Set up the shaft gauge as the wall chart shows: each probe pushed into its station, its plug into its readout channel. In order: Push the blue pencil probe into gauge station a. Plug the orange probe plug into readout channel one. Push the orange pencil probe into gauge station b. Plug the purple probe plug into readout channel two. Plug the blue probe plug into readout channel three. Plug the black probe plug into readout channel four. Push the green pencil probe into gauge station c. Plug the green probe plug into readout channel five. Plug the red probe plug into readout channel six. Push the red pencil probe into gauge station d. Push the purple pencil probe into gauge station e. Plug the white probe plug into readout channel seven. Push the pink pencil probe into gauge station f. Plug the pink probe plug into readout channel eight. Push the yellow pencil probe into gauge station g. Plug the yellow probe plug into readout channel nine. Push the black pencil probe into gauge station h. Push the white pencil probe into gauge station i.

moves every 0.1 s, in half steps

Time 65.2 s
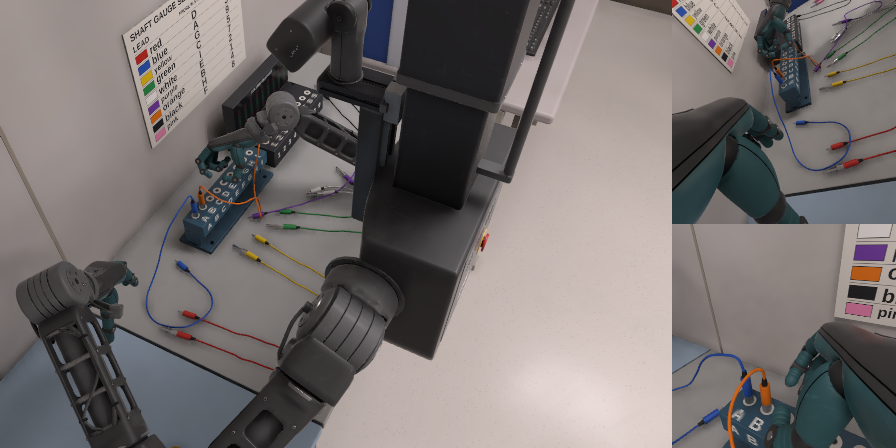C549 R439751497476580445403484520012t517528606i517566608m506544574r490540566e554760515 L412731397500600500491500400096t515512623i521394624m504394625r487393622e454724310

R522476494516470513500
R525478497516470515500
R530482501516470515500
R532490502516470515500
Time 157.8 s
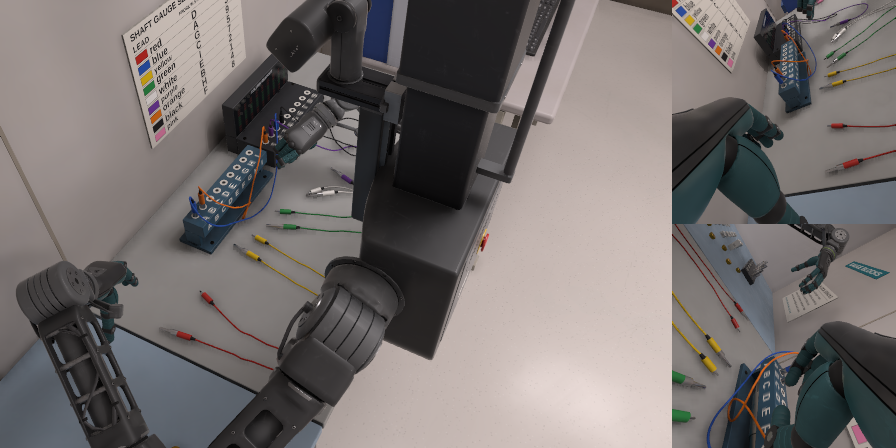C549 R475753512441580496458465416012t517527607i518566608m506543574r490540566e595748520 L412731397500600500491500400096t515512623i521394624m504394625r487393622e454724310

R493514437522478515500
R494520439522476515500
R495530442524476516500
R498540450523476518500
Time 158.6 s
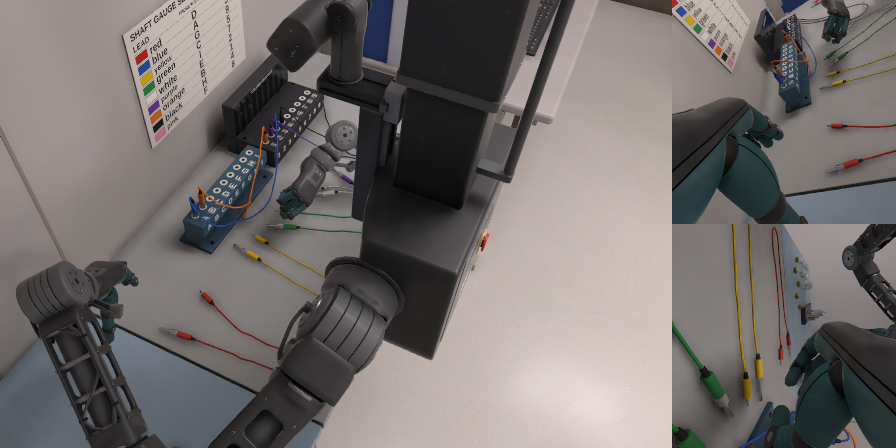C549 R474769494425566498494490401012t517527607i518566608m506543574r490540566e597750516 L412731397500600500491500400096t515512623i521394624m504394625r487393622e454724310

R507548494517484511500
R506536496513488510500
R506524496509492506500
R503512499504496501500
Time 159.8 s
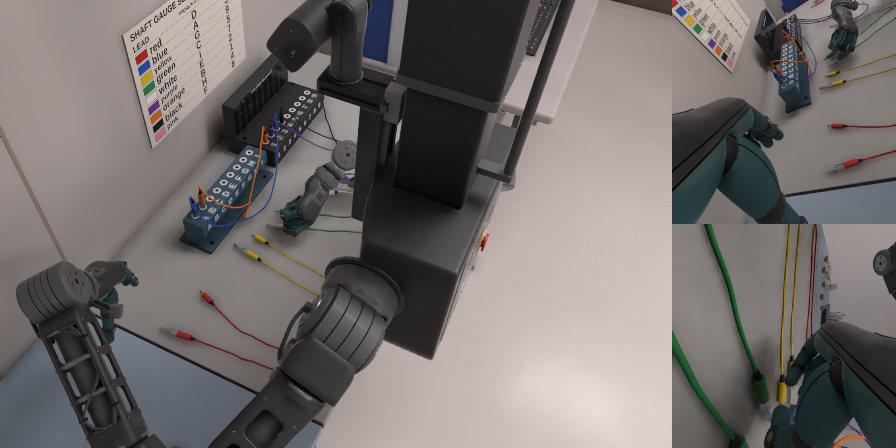C549 R476782494421561504495501400012t517527607i518566608m506543574r490540566e601750511 L412731397500600500491500400096t515512623i521394624m504394625r487393622e454724310

R501530503
R500526500
R500520500
R500512500
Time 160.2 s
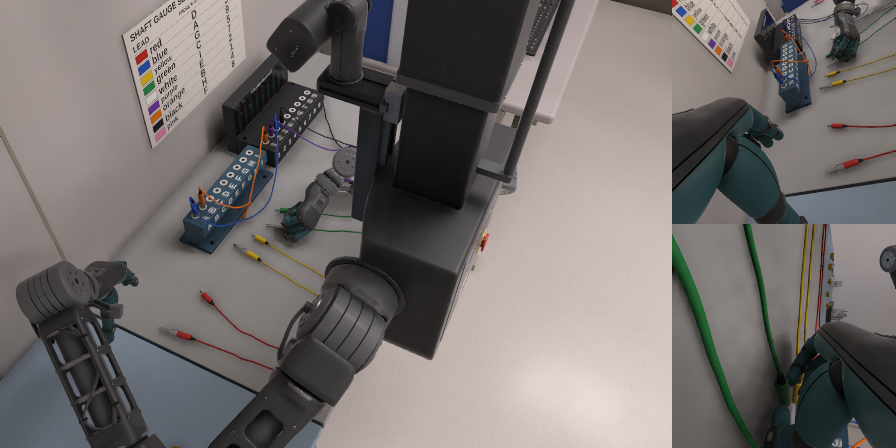C549 R476787494421561506493501400012t517527607i518566608m506543574r490540566e601751509 L412731397500600500491500400096t515512623i521394624m504394625r487393622e454724310

hold
Rt501501500
Rt501505500i501495500
hold
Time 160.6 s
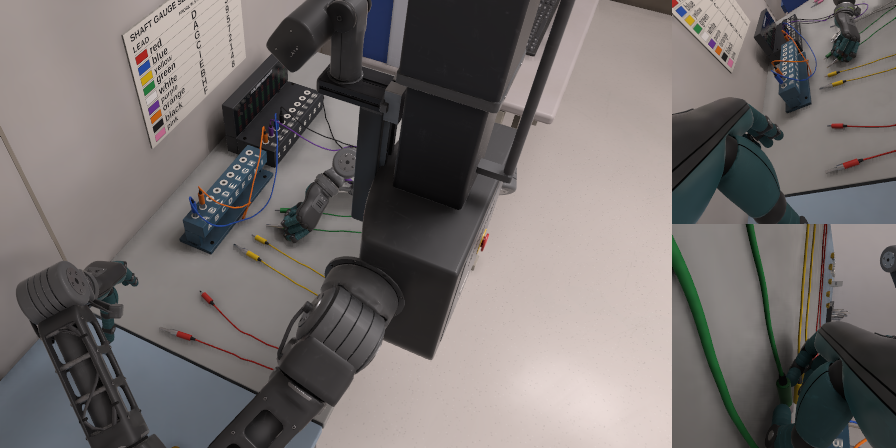C549 R476788494421561506493501400011t517529607i518565608m506543574r490540566e601751509 L412731397500600500491500400096t515512623i521394624m504394625r487393622e454724310

Ri500495500
Ri500495500
Rt500501500i500495500
Rt500502500i500495500
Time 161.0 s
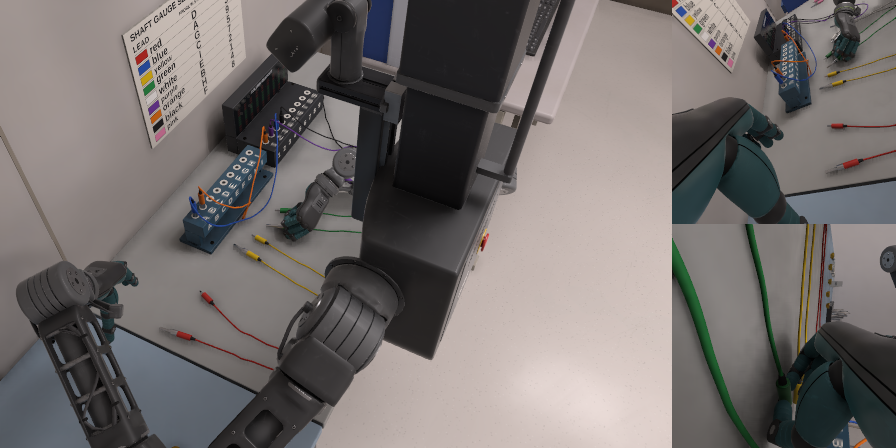C549 R476788494421561506493501400003t517533607i518559608m506543574r490540566e601751509 L412731397500600500491500400096t515512623i521394624m504394625r487393622e454724310

Rt500503500i500495500
Rt500501499i500498499
Rt501505497i501494497m500500498r500500498
Rt502509495i502491494m500500497r500500497
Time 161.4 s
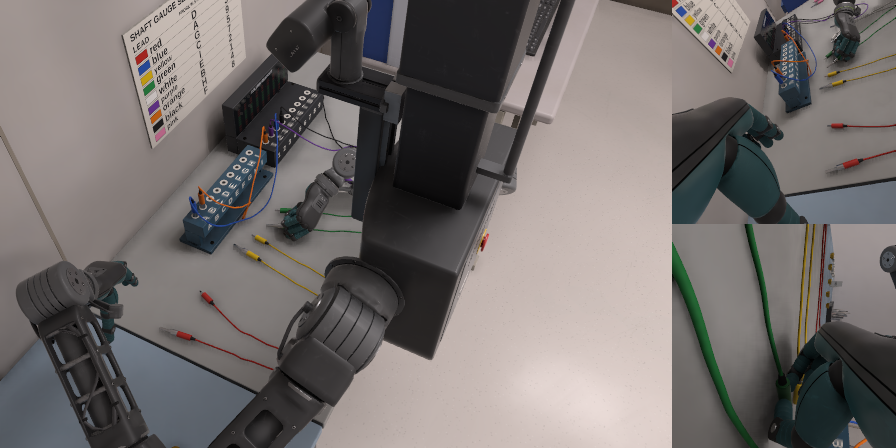C549 R476788494421561506493501400001t517534606i518558608m506543573r490540565e601751509 L412731397500600500491500400096t515512623i521394624m504394625r487393622e454724310

Rt501510494i502489493m500500497r500500497
Rt501512494i502488493m500500497r500500497
R500494500m500500497r500500497
R497482501m500500497r500500497e498502499
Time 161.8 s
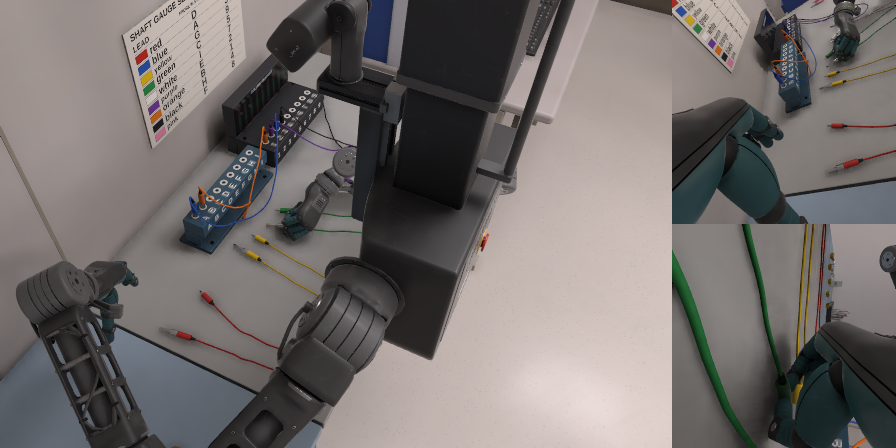C549 R476787494421561506493501400001t517534606i518557608m506543569r490540561e601751509 L412731397500600500491500400096t515512623i521394624m504394625r487393622e454724310

R493464501t501510495i502490494m500500497r500500497
R491448501498502499500t501506497i502493496m500500497r500501497
R491444501493508495500t500505498i501494497m500500497r500501497
R492452499484514491500m500500497
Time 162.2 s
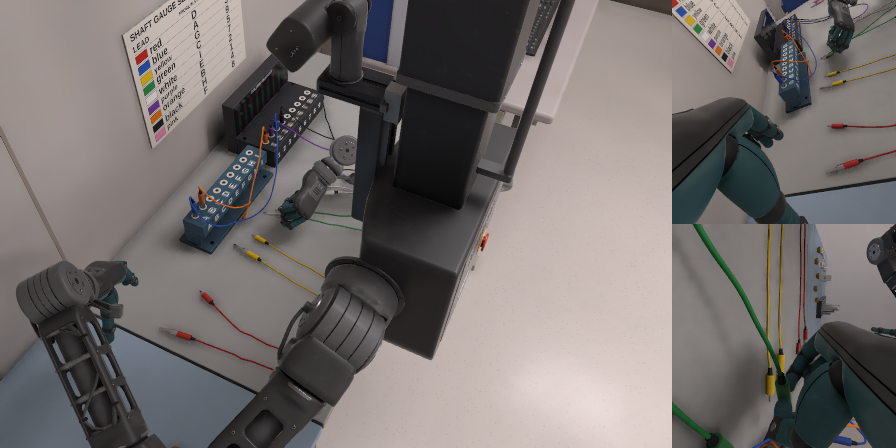C549 R474776494423563507489497401001t518534606i519557608m506544565r490541557e600751511 L412731397500600500491500400096t515512623i521394624m504394625r487393622e454724310

R493462497478520489500t500505498m500501498r500501498
R494464498475522486500
R494462500475524486500
R493462501475524486500
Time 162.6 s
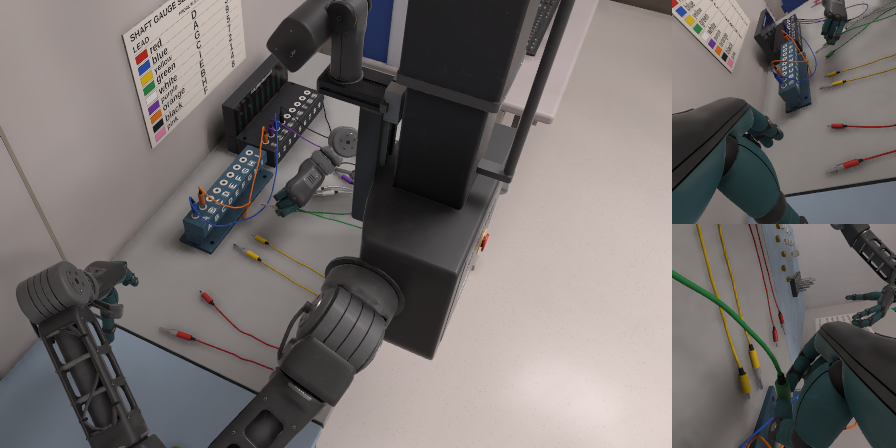C549 R473768494431572507471481406002t517534606i518557608m506544563r490542556e598752510 L412731397500600500491500400096t515512623i521394624m504394625r487393622e454724310

R494464500475522486500
R492464499475522486500
R491464501475524486500e480516490
R489464500477524487500e476516490
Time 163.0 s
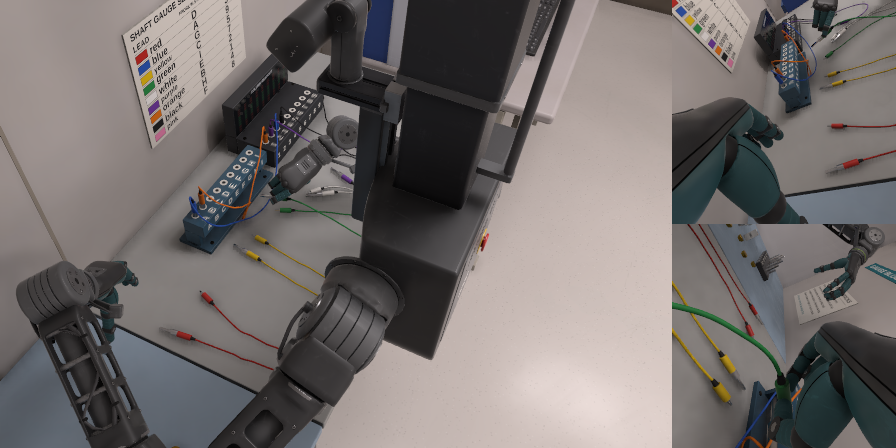C549 R472761494440580504453469417002t517534606i518557608m506544563r490542556e595755509 L412731397500600500491500400096t515512623i521394624m504394625r487393622e454724310

R487464499477522487500e474514496
R487466501475522486500e470514499
R484466502475524486500e466516499
R482468502475524486500e461516500
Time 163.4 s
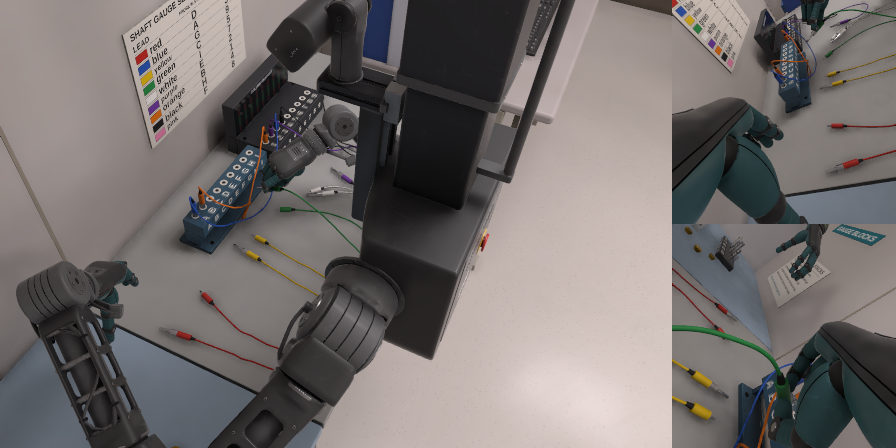C549 R469753494449586498436461434002t517534606i518557608m506544563r490542556e588758509 L412731397500600500491500400096t515512623i521394624m504394625r487393622e454724310

R480468503475522486500e459514501
R480470503475522486500
R477472504475522486500
R475474503477524487500
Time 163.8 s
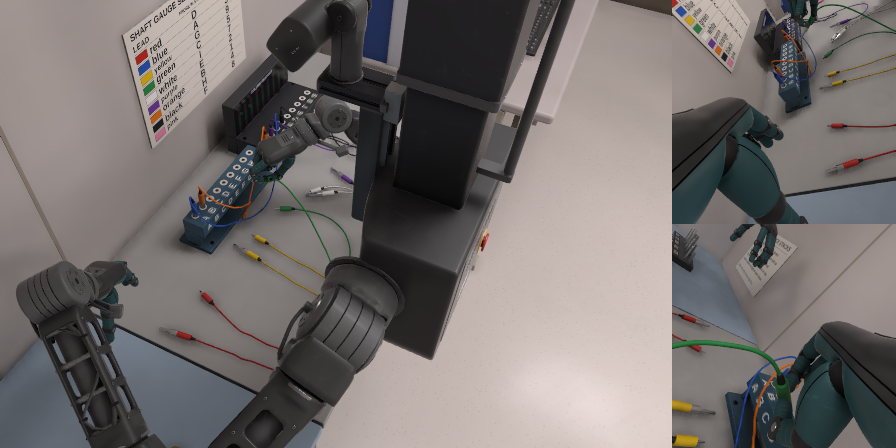C549 R464747494458590489422458453002t517534606i518557608m506544563r490542556e579761509 L412731397500600500491500400096t515512623i521394624m504394625r487393622e454724310

R473474504477524487500
R473476504475522486500
R471476503475522486500
R470478505475524486500
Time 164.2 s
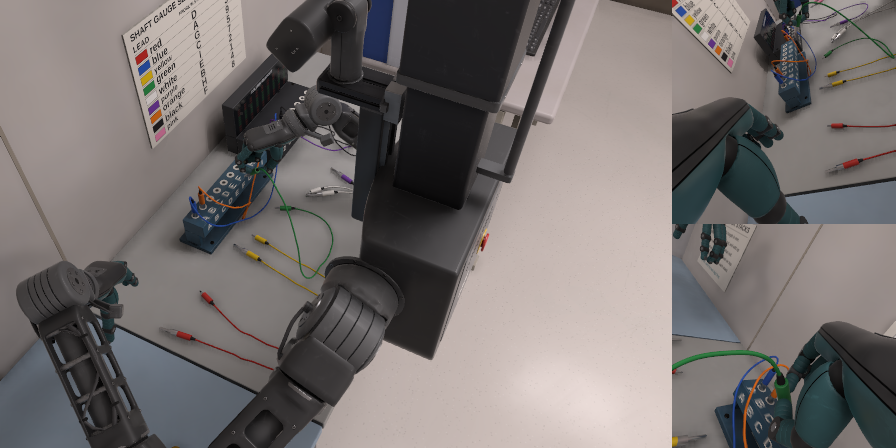C549 R458742494465591479411460476002t517534606i518557608m506544563r490542556e567763509 L412731397500600500491500400096t515512623i521394624m504394625r487393622e454724310

R469480507477524487500
R469482507477522487500
R467486506475522486500
R467488506475522486500
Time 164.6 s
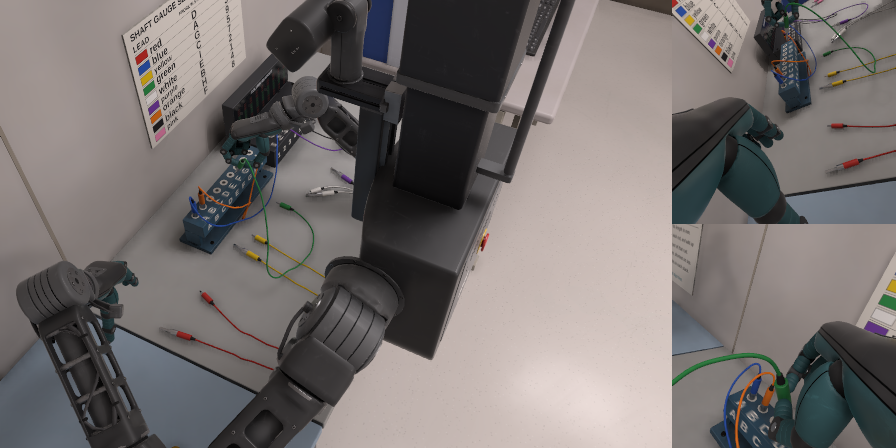C549 R452739495469590469406467496002t517534606i518557608m506544563r490542556e556764508 L412731397500600500491500400096t515512623i521394624m504394625r487393622e454724310

R467490508477524487500
R466492510477524487500
R466496510475522486500
R466500510475522486500
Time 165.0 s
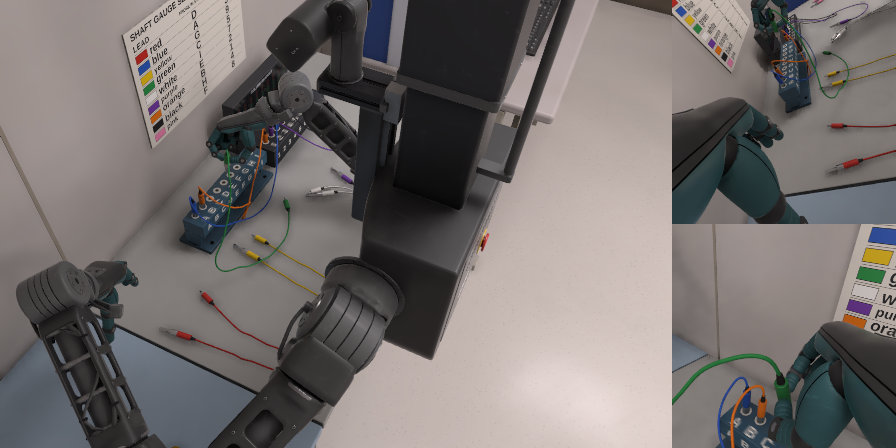C549 R444737497473586456404480520002t517534606i518557608m506544563r490542556e546763506 L412731397500600500491500400096t515512623i521394624m504394625r487393622e454724310

R466502510477524487500
R466504510477524487500
R466512510477522487500
R465524507481520488500e485496500
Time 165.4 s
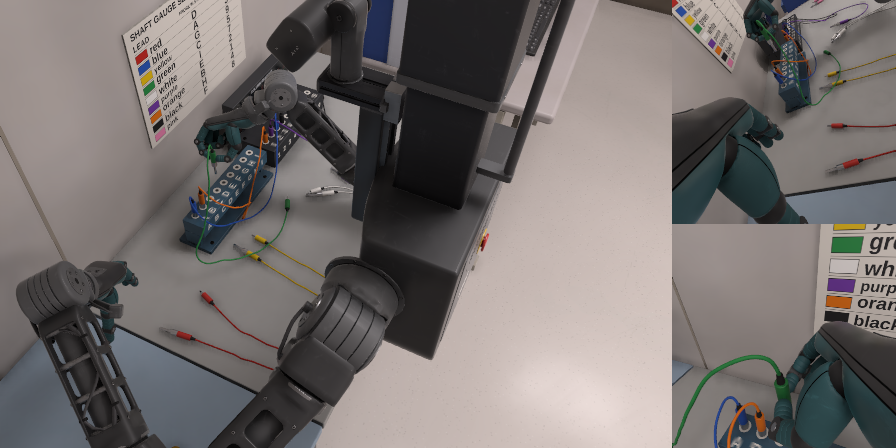C549 R436739499473580446408495538002t517534606i518557608m506544563r490542556e539763503 L412731397500600500491500400096t515512623i521394624m504394625r487393622e454724310

R472542500486514492500e507500505
R484560491
R493564486
R495552485
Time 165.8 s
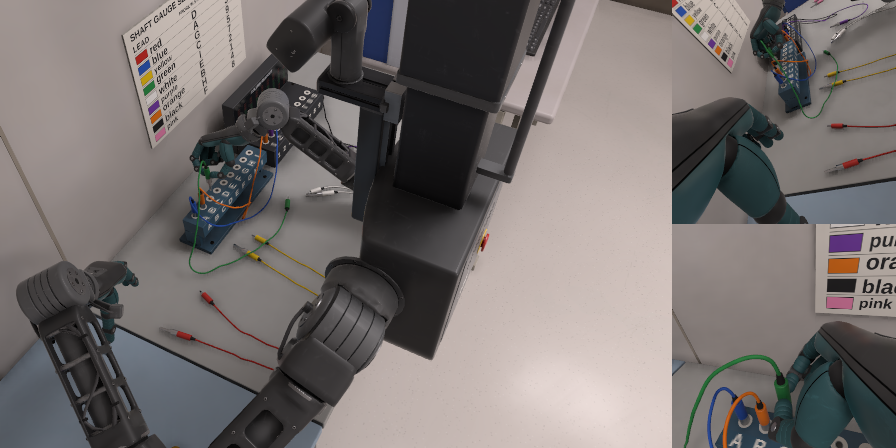C549 R433751497473578444409499542002t517534606i518557608m506544563r490542556e542764502 L412731397500600500491500400096t515512623i521394624m504394625r487393622e454724310

R497530492
R499512497
R500502500
hold
hold
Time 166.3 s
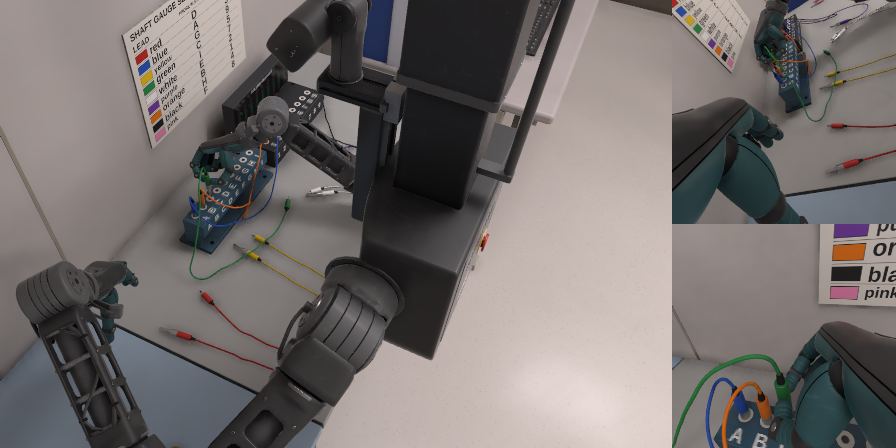C549 R433754496473578444409499543002t517534606i518557608m506544563r490542556e544765501 L412731397500600500491500400096t515512623i521394624m504394625r487393622e454724310

R499500502497500501500
R499504504495500502500
R498506506495500502500
R499506504
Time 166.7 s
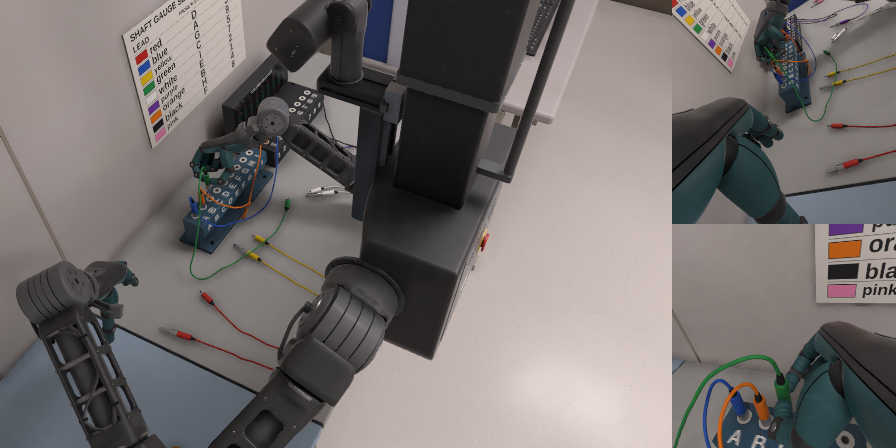C549 R432755497472576442410499543002t517534606i518557608m506544563r490542556e545765500 L412731397500600500491500400096t515512623i521394624m504394625r487393622e454724310

R500506500
R501506498
R501506498
R500506500
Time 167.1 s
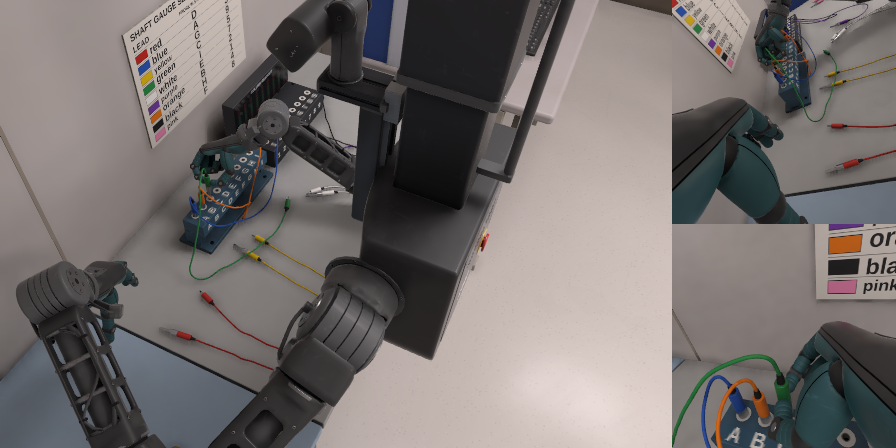C549 R432756497472576442410499543002t517534606i518557608m506544563r490542556e545766500 L412731397500600500491500400096t515512623i521394624m504394625r487393622e454724310

R500504500
R500504500
R500506500
R500510500
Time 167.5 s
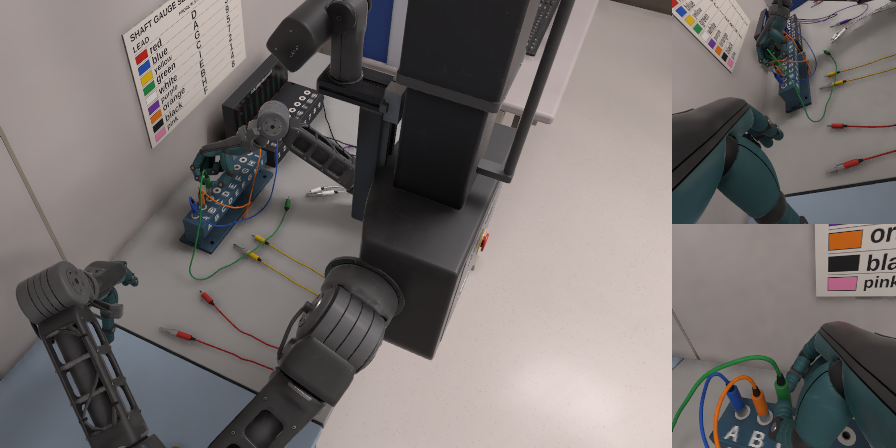C549 R432757497472576442410499543002t517534606i518557608m506544563r490542556e546766499 L412731397500600500491500400096t515512623i521394624m504394625r487393622e454724310

R500510500
R500510500
R500510500
R500512500
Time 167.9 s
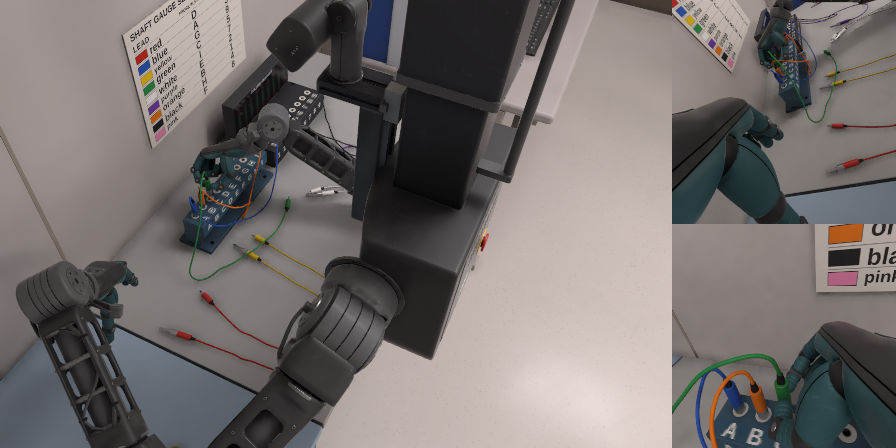C549 R432759497471576442410499543002t517534606i518557608m506544563r490542556e547766499 L412731397500600500491500400096t515512623i521394624m504394625r487393622e454724310

R500514500i502493496r500501500
R500498500t501507497i502492496
Ri502491495
R500494500t501508496
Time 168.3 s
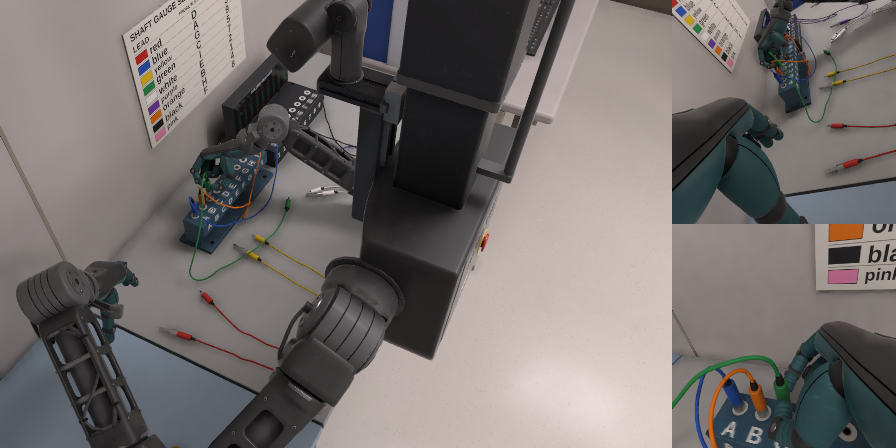C549 R432760497472576442409499543002t517534607i520557608m506544563r490543556e547766499 L412731397500600500491500400096t515512623i521394624m504394625r487393622e454724310

Rt501509496i501491495
Rm500501499
hold
Ri500490494
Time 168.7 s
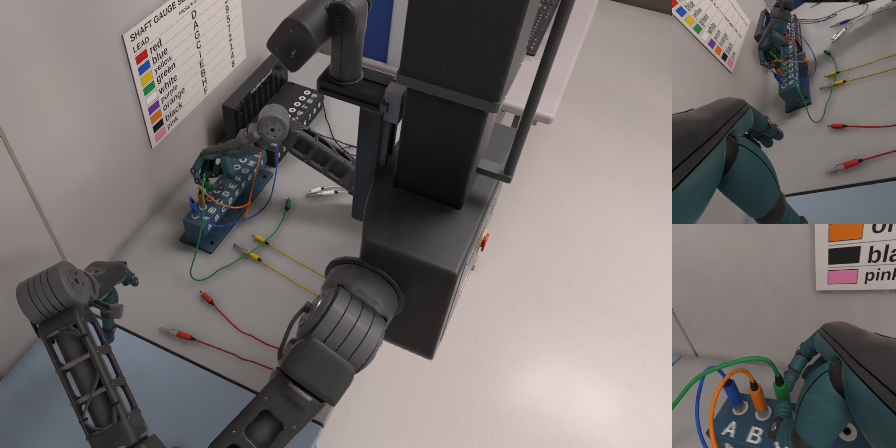C549 R432759497472576442410499543002t517534607i520557609m506545562r490543556e547766499 L412731397500600500491500400096t515512623i521394624m504394625r487393622e454724310

Rt502512494i501488493
R500504500t502514492i502487492
R500508500t502516491i503485491
R502512501t501512494i501489493
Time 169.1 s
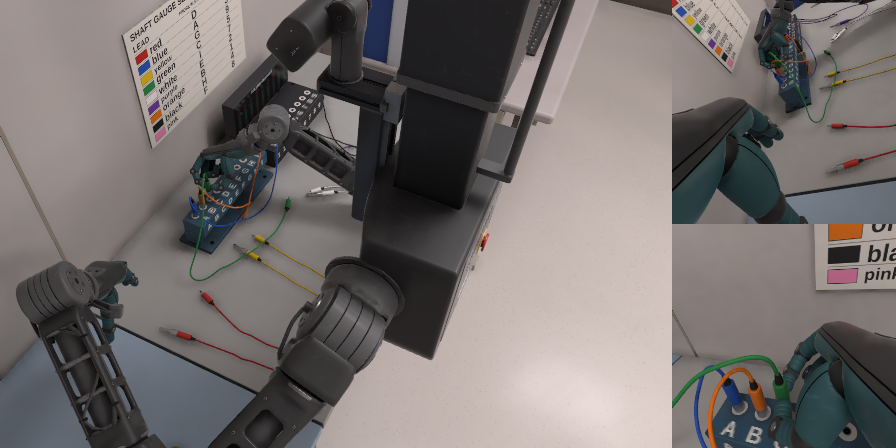C549 R432760497471576442410499543002t518534607i520557609m506545562r490543556e547766499 L412731397500600500491500400096t515512623i521394624m504394625r487393622e454724310

R501514498t501512494i500488493
R501516498t502514492i503487491
R503518499t502516491i503485490
R503520499t501517491i502484490
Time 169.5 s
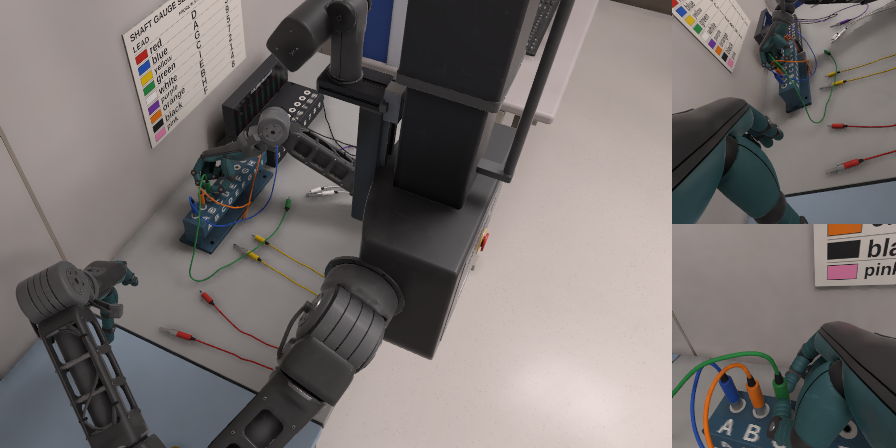C549 R432761497471576442410498543002t519534606i519557608m506545562r490543556e548767499 L412731397500600500491500400096t515512623i521394624m504394625r487393622e454724310

R503522497
R503522497t501517490
R503520497
R503522497
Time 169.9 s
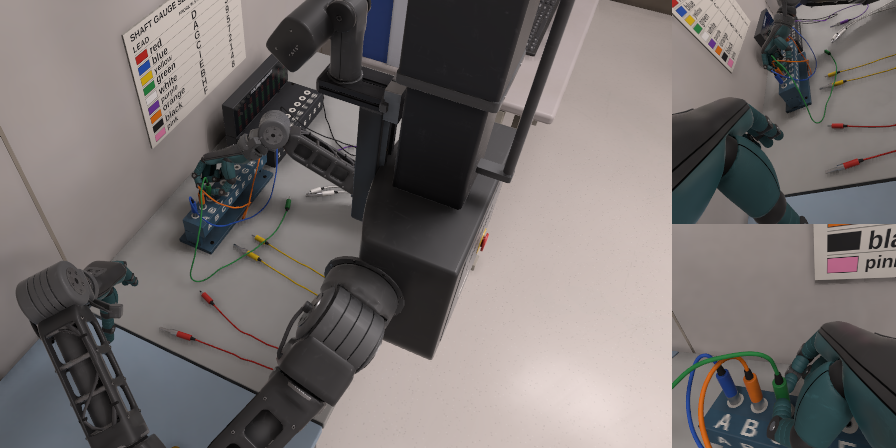C549 R432764497471576442410498543002t519534607i519557608m506545562r490543556e549767498 L412731397500600500491500400096t515512623i521394624m504394625r487393622e454724310

R503522497
R503520497
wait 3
Rt500513494i502487493
R503516497t500505498i501495498
